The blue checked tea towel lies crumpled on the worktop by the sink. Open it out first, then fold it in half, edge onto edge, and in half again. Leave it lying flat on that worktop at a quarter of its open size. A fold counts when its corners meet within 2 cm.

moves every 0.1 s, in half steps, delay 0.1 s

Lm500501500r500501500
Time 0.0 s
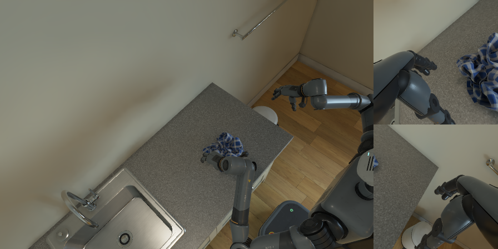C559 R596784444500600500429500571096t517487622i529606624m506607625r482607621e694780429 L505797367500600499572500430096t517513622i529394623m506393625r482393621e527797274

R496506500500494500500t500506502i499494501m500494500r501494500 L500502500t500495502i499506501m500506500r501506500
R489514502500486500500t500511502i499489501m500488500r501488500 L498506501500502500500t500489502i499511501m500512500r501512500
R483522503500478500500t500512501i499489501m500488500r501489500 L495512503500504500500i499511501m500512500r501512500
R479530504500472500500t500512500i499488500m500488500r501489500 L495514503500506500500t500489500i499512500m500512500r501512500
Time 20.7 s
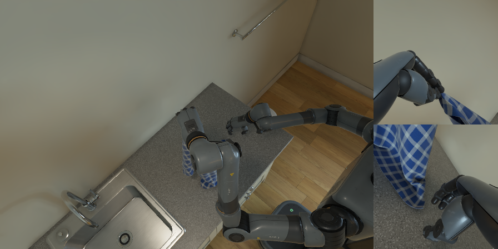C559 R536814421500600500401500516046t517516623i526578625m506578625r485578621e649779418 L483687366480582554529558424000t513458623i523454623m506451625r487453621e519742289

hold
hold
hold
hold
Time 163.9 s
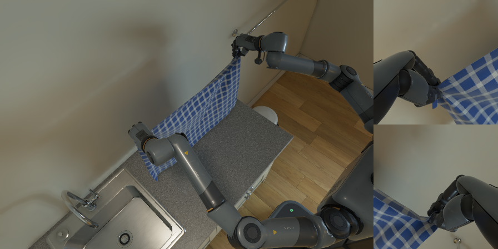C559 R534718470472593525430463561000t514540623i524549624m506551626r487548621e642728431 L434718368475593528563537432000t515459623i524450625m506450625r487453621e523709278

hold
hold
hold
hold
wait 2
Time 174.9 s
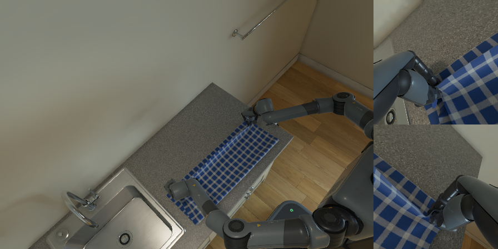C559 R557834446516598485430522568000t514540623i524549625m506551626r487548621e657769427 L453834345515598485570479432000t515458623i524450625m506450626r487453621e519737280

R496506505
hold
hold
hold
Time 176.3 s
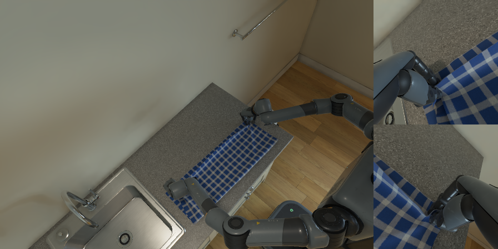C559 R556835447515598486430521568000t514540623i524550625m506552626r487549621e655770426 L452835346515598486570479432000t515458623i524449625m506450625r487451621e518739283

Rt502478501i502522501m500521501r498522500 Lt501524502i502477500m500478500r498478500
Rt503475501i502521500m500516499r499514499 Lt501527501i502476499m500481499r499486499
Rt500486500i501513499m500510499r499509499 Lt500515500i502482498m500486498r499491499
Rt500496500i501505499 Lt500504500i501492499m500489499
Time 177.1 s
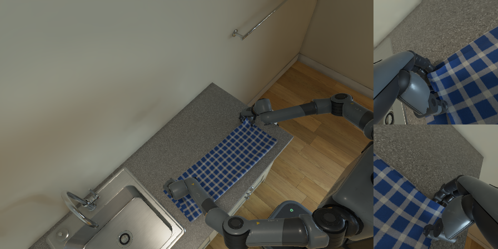C559 R556836447515598486430521568041t517518624i526575625m506575624r485575621e655770426 L452836346515598486570479432043t517482624i526421624m506423624r485425621e518740283

Lt501486497i500506500m500500499
Lt501491498r500501500
Lt500497500m500501500r500501500
R500498500 L498498501t500502501r500502500
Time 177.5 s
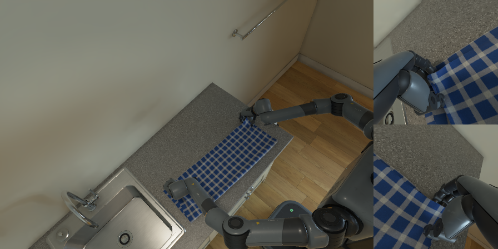C559 R556836447515598486430521568041t517518624i526575625m506575624r485575621e655770426 L452836346515598486570479432028t518469621i526427624m506422624r485426621e518740283

R497494502 L495494503t499503501i500499500r500502500
R492490510502500503500 L491490508503500501500i500499501m500501501r500502500
R485490521506500506500 L481490514506500506500t500502501
R482490528511500510500 L474488519510500513500t500510501i500499500m500502500r500497500
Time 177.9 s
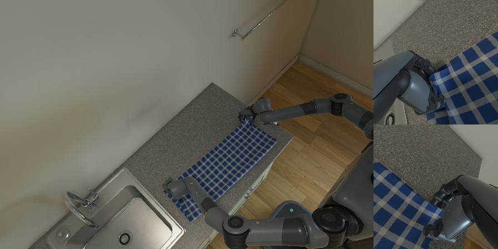C559 R554834449514598487430519568041t517518624i526575625m506575624r485575621e655769426 L451834347514598487570481431031t517471623i526426624m506423625r485428621e519740283

R480484529514500515500 L469482519514500515500t500510501i500499500
R493470526514500515500 L472468508516500514500
R512444516510500513500 L483444487512500511500
R526432505508500509500e528490511 L496430474508500509500e502450450
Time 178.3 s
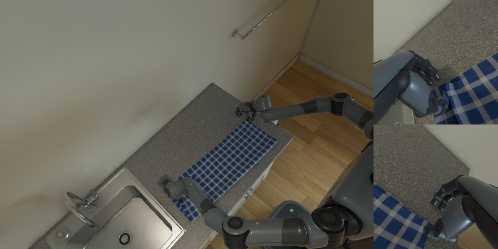C559 R551829455505600496428506569041t517518624i526575625m506575624r485575621e656769426 L444829350504600496571494430040t517481624i526425625m506424624r485425621e519740283

R531434500506500506500e543474516 L503434470506500506500
R524454497505500504500e533476515 L502452477505500504500
R512480500e515486509 L501480490
Re504496502
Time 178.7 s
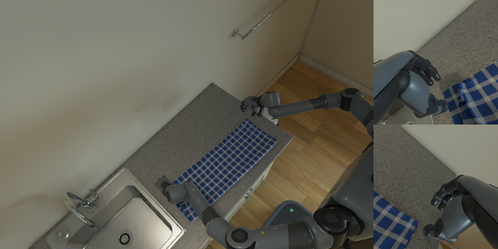C559 R557817455500600501428500570041t517518624i526575625m506575624r485575621e664765430 L444817345499600500571501430040t517481624i526425625m506424624r485425621e519731273

R497502502
hold
hold
Lt500501500i500499500m500501500
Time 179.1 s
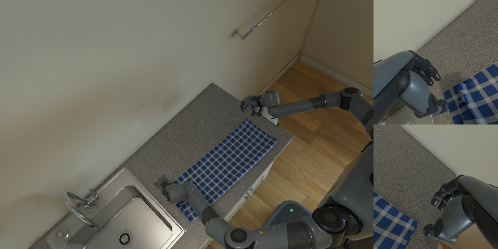C559 R556817455501600500428500570041t517518624i526575625m506575624r485575621e665764430 L444817346500600500571500430040t517481624i526425625m506424624r485425621e520731272

Lt500507501i501492502m500510495r500504499
Lt500517501i502481502m500521482r502521488
Lt500524499i502478500m500528464r502533468
Lt500524497i502480497m500520460r501527453
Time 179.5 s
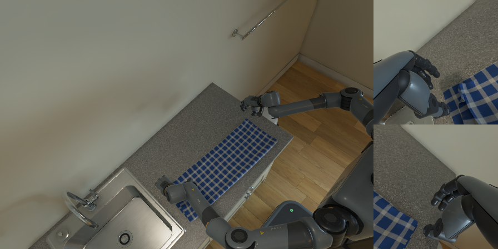C559 R556817455500600500428500570041t517518624i526575625m506575624r485575621e664764430 L444817345500600500571500430050t517493625i527410627m506442611r486441613e520731272

Li501488497m500509475r500512462
Lr500500483
Lm500500495r500500494
Lr500500497
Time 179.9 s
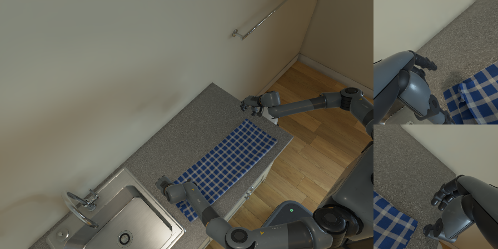C559 R556817455500600500428500570041t517518624i526575625m506575624r485575621e664764430 L444817345500600500571500430070t517512622i529395624m506456579r487459570e520731272

hold
hold
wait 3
L502500499500490500500t500491502i499507501
L503502501500482500500t500485502i499513501
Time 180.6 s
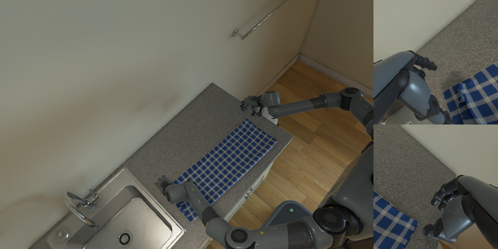C559 R556817455500600500428500570041t517518624i526575625m506575624r485575621e664764430 L444817345500600500572500431070t517512622i529395624m506456575r487460567e520731272

L506504501500474500500t500483501i499514500
L508508502499468498500t500488500i499512500
L507508503500464500500t500490500i499512500
L507506503502462499500t500488500i499513500
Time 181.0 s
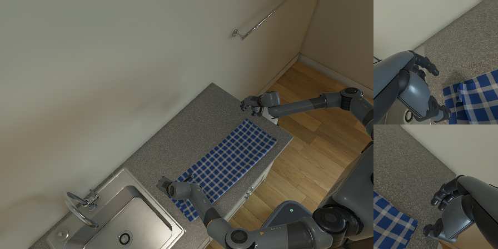C559 R556817455500600500428500570041t517518624i526575625m506575624r485575621e664764430 L445818346500600499585499448043t517494624i527413625m506456575r487460567e520732271

L507506503502462499500t500493500i499511500e499504506
L507506503500464500500t500497500i500505500
L507506503499464503500i500503500
L508508502500464500500t500499500
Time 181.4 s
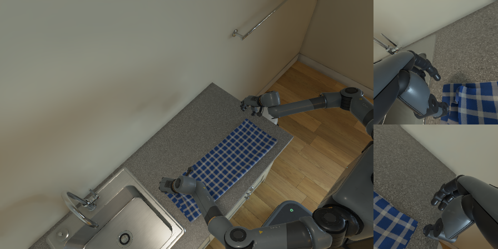C559 R556817455500600500428500570041t517518624i526575625m506575624r485575621e664764430 L446819346500600500596500473029t517486624i526425625m506456575r487460567e519733273

L507506503500464500500t500497500
L506506501500464500500t500499500i500502500
L508508502500464500500t500492499i499508499m500500498r500500498e497504525
L507508500500464500500t500498500i500501500m500500499r500500499
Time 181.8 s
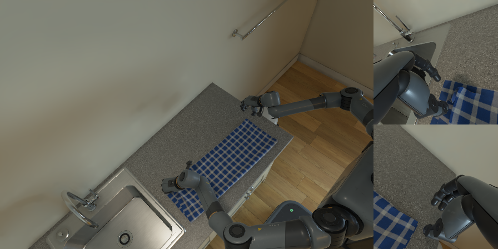C559 R556817455501600500428500570041t517518624i526575625m506575624r485575621e664764430 L448821347500600501600500501026t517484624i526427625m506456575r487460567e519736276

L507506503499464498500t500499500i500497500
R500498500 L507506503499466498500m500500501r500500501
L506504501498474501500
L504504500498482501500
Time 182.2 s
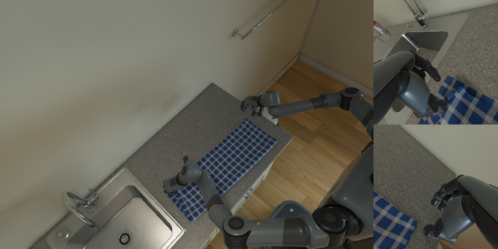C559 R556817455501600500428500570041t517518624i526575625m506575624r485575621e664764430 L449823347500600501596500526024t517481624i526426625m506456575r487460566e518737282

L502502499500490500500
hold
hold
L499504503500494500500t500495500i500504500
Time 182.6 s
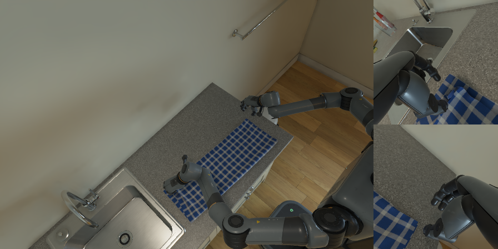C559 R556817455500600500428500570041t517518624i526575625m506575624r485575621e664764430 L450823347500600500595500533024t517481624i526426625m506456575r487460567e518738284

L498510504500484500500
L498516504500476500500i500504500
L498520504500472500500t500496500
L496520505500472500500t500490498i499508498m500500497r500500498
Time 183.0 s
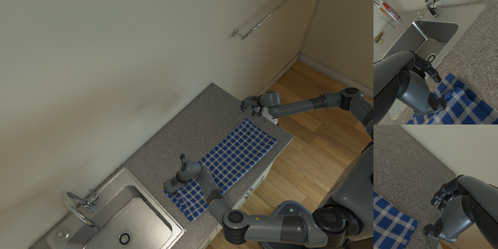C559 R556817455500600500428500570041t517518624i526575625m506575624r485575621e664764430 L449826348500600501589500545017t517477624i526430625m506456575r487460567e519741288

L496518505500474500500t500498500i500501500m500501500r500501500
L498518504500480500500t500503500m500500501r500500501
L498520501500486500500r500500501
L500526500
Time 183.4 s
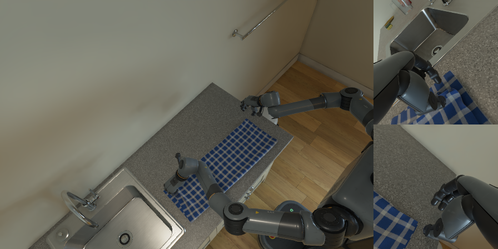C559 R556817455500600500428500570041t517518624i526575625m506575624r485575621e664764430 L448830349500600501580499560014t517474623i525432624m506456575r487460567e520746296

L500528500498498501500e505514520
L500518500
L499504503500500500500
hold
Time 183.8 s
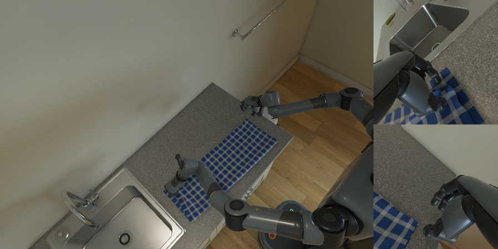C559 R556817455500600500428500570041t517518624i526575625m506575624r485575621e664764430 L448834349500600500579500561016t517476623i525431625m506456575r487460567e521749299

hold
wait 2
Lt500495500i500504500
hold
L502500499i500504500
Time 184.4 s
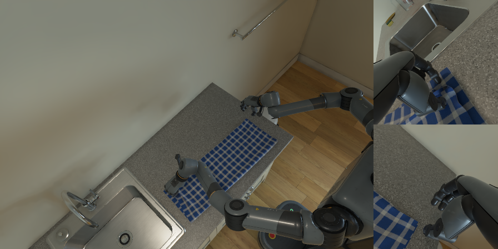C559 R556817455500600500428500570041t517518624i526575625m506575624r485575621e664764430 L448834349500600500579500561013t517474623i525433625m506456575r487460567e521749300

Lt500496500i500504500
Li500504500
Lt500497500i500504500
Lt500497500i500504500
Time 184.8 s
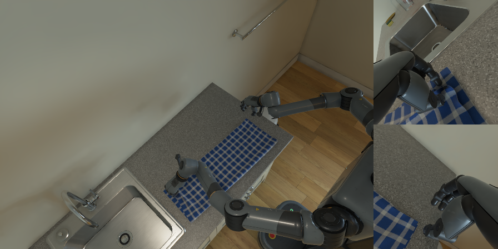C559 R556817455500600500428500570041t517518624i526575625m506575624r485575621e664764430 L448834349500600500579500561006t517469623i525438625m506456575r487460567e521749299

Lt500496500i500504500
Li500504500
Lt500496500i500504500
Lt500496500i500505500
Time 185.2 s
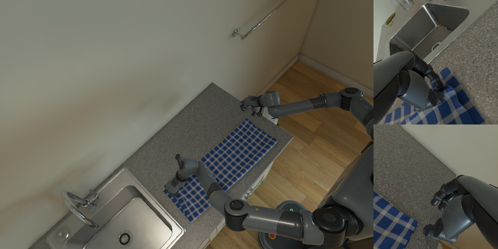C559 R556817455500600500428500570041t517518624i526575625m506575624r485575621e664764430 L448834349500600500579500561000t517465623i524443625m506456575r487460567e521749299

Lt500496500i500505500
Lt500496500i500505500
Lt500496500i500505499
Lt500495500i500506498
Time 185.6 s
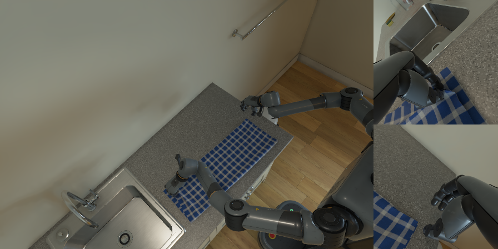C559 R556817455500600500428500570041t517518624i526575625m506575624r485575621e664764430 L448834349500600500579500561000t517463624i524447626m506456575r487460567e521749299

Lt500493499
Lt501495498m500500499
Lt501491497i499510497m500500498r500500498
Lt502487496i499514495m500500497r500500497
Lt502486496m500500497r500500497
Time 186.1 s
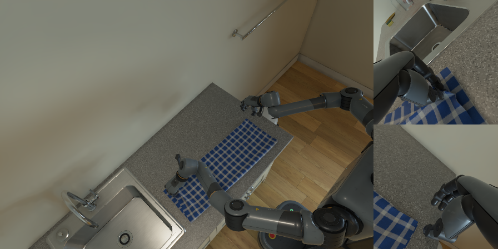C559 R556817455500600500428500570041t517518624i526575625m506575624r485575621e664764430 L448834349500600500579500561000t516462624i524448625m506456574r487460566e521749299

Lm500500497r500500497
Li499513495m500500497r500500497
Lt504486496m500500497r500500497
Lm500500497r500500497
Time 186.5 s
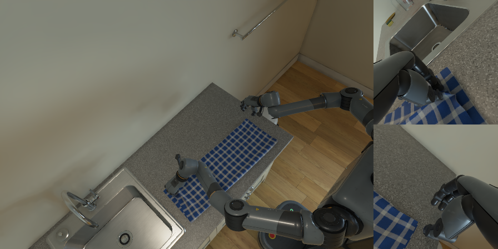C559 R556817455500600500428500570041t517518624i526575625m506575624r485575621e664764430 L448834349500600500579500561000t514462624i524450625m506456570r487460562e521749299

Lm500500497r500500497
L500492500m500500497
L499482503m500500497r500499498
L499472506m500500497
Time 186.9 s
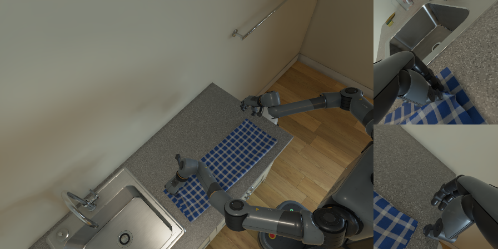C559 R556817455500600500428500570041t517518624i526575625m506575624r485575621e664764430 L448834349500600500579500561000t514462624i524450625m506456566r487460559e521748299

L500472507m500499498r500499499
L501478506r500499499
Lr500499499
L500496500r500499499
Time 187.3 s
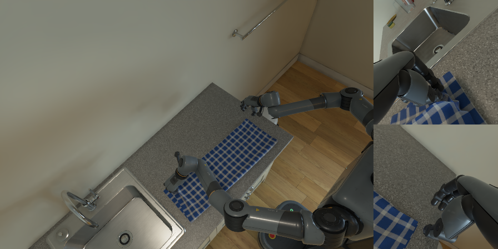C559 R556817455500600500428500570041t517518624i526575625m506575624r485575621e664764430 L448829350500600500579500561000t514462624i524450625m506455563r487458557e520746299

hold
hold
L506478501
L514458503
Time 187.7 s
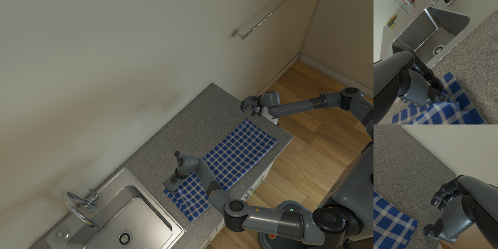C559 R556817455501600500428500570041t517518624i526575625m506575624r485575621e664764430 L448828350500600500579500561000t514462624i524450625m506455563r486457556e520746298

L528462511
L541480517
L549502521e498492501
L551518522501500497500e500496504
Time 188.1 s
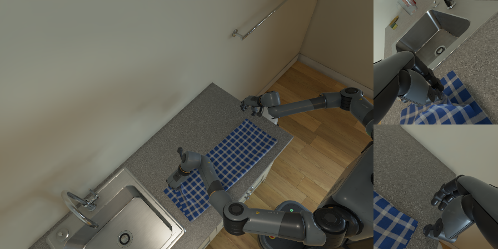C559 R556817455500600500428500570041t517518624i526575625m506575624r485575621e664764430 L454821352500600500579500561000t514462624i524450625m506455563r486457556e519741295

L548526520506500491500
L540526515509500485500
L535526511512500481500
L535528511516500481500
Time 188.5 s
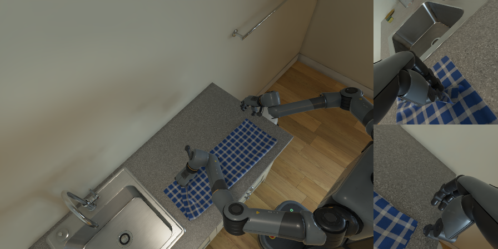C559 R556817455500600500428500570041t517518624i526575625m506575624r485575621e664764430 L464826357505600504579493561000t514462624i524450625m506455563r486457556e519741295

L534528509516500481500
L531524509513500483500
L518514506507500489500
hold
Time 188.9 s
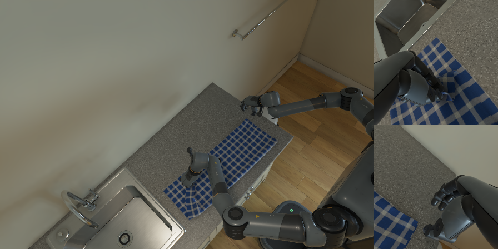C559 R556817455500600500428500570041t517518624i526575625m506575624r485575621e664764430 L472832360519597515577476560000t514462624i524450625m506455563r486457556e519744292

hold
hold
hold
hold
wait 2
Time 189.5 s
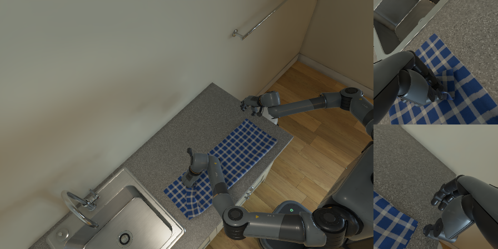C559 R556817455500600500428500570041t517518624i526575625m506575624r485575621e664764430 L472832360521597516576474559000t514462624i524450625m506455563r486457556e519744292

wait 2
L486484492
L469470484
L456462478
L455468476498502501500
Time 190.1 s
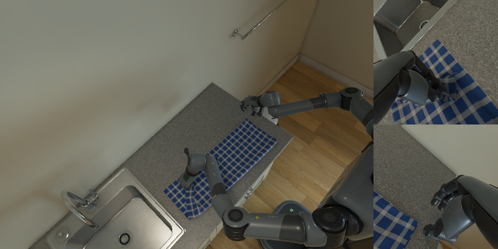C559 R556817455500600500428500570041t517518624i526575625m506575624r485575621e664764430 L468828358521596516576474559000t514462624i524450625m506455563r486457556e519743291

L454478479495510508500
L457490484492518514500e498494501
L458502489493522519500e500496500
L458508489491524520500
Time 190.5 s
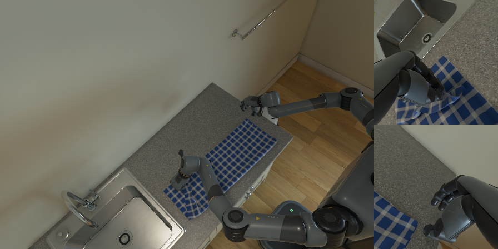C559 R556817455501600500428500570041t517518624i526575625m506575624r485575621e664764430 L458824353515598510583482553000t514462624i524450625m506455563r486457556e519741290

L459514488489526521500
L460518489491524520500
L462520488495520508500
L466520491501516494500
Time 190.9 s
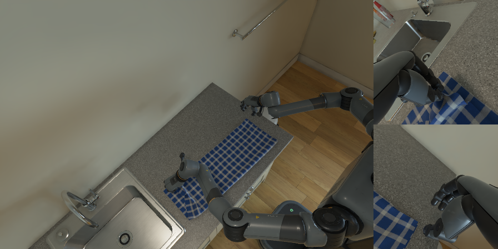C559 R556817455500600500428500570041t517518624i526575625m506575624r485575621e664764430 L449828350504600501593496537000t514462624i524450625m506455563r486457556e519742290

L467522492505514485500
L470524493506512480500
L470524493508510479500
L472524494506510480500
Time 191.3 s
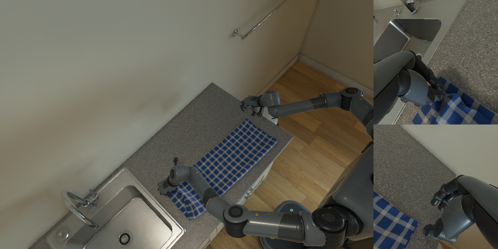C559 R556817455500600500428500570041t517518624i526575625m506575624r485575621e664764430 L442833348516599504595483527000t514462624i524450625m506455563r486457556e520747294

L483514496504508488500
L496504500
hold
hold
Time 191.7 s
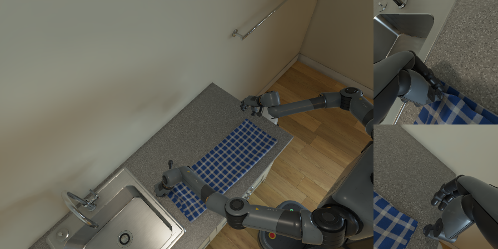C559 R556817455501600500428500570041t517518624i526575625m506575624r485575621e664764430 L439835348524597506594475523000t514462624i524450625m506455563r486457556e522752301

hold
hold
L491500496498498508500
L487500494497500514500
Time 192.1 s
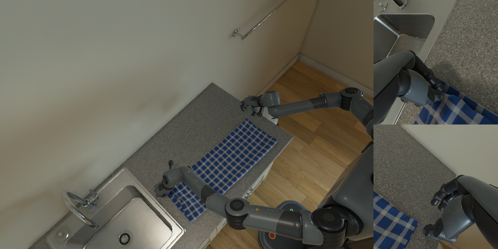C559 R556817455500600500428500570041t517518624i526575625m506575624r485575621e664764430 L439835348523597506594476523000t514462624i524450625m506455563r486457556e522752301

L491500494497500511500
Lt504486495
L500500500500500500500
hold
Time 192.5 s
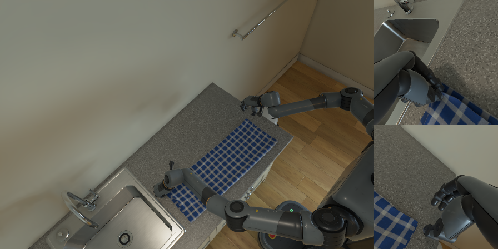C559 R556817455500600500428500570041t517518624i526575625m506575624r485575621e664764430 L437835347517599504596483524000t514462624i524450625m506455563r486457556e522751299

hold
hold
hold
hold
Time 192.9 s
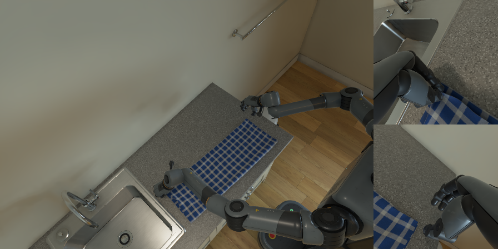C559 R556817455500600500428500570041t517518624i526575625m506575624r485575621e664764430 L437835347517598504596483523000t514462624i524451625m506455563r486457556e522752300

Lt504486496i499511496
Lt504493498i500503499m500501503r500501503
Lt503504499i501491500m500502507r500500506
Lt503510500i501484501m500500508r500500507
Lt503511500i502482501m500500506r500501506
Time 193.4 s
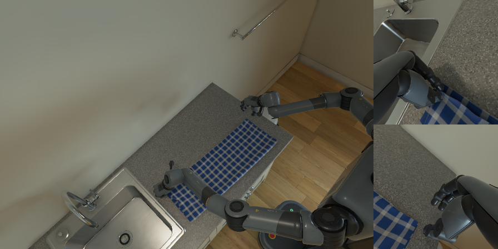C559 R556817455500600500428500570041t517518624i526575625m506575624r485575621e664764430 L437835347517598504596483523000t515463623i524447625m506457568r487458561e522752300

Li501490500m500500505r500501504
Lt500503500i500498500r500501503
Lr500501502
Li500501500
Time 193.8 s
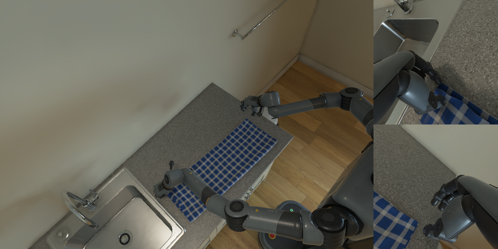C559 R556817455500600500428500570041t517518624i526575625m506575624r485575621e664764430 L437835347517598504596483523011t517473624i525434625m506456574r487459566e522752300

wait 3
L496500498499500503500
L486500497497500514500
L482496497496500524500
L487486498495500522500
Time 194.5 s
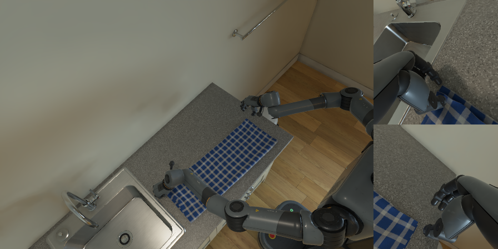C559 R556817455500600500428500570041t517518624i526575625m506575624r485575621e664764430 L435835346510599502597489524011t517473624i525435625m506456575r487460567e522752299

L499474498496500517500e490470476
L519456500499504510500
L535448499499510503500
L545456496500522500500
